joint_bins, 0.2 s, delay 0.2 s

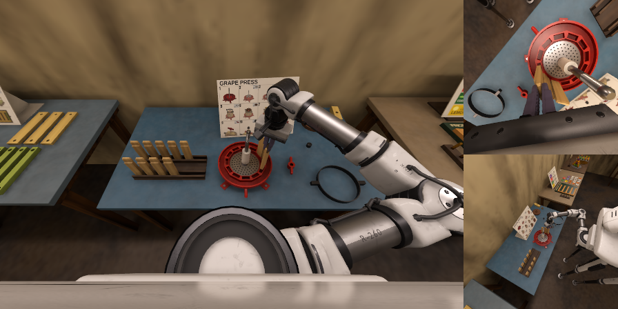R joints 81 91 -83 123 -86 95 -107, 621 -135 985, 0 -1 -100, 51 86 0, 7. Torso joints 683. Base. Head 0 54. Camera 243 0 1465, 58 0 -81, 0 -100 0

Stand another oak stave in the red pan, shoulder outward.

129 125 124 128 126 126 126 0 128 128 128 128 128 128
